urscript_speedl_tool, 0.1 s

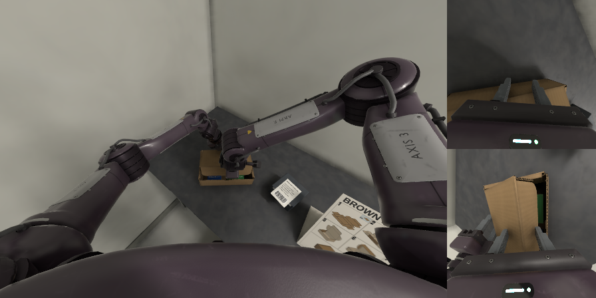R 33 581 342, 0 91 42, 0 42 -91, 57. L 18 644 485, 39 90 17, 92 -38 -8, 45. Base. Head 0 53. Camera 707, 0 80 60, 100 0 0

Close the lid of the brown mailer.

speedl(in_tool([0.000, 0.056, 0.047, 0.45, -0.01, 0.00]), a=5) # right
rq_move(125) # right
speedl(in_tool([0.000, 0.000, 0.000, 0.00, 0.00, 0.00]), a=5) # left
rq_move(150) # left
set_base([0.000, 0.000, 0.00])
set_head([0.00, 0.00])
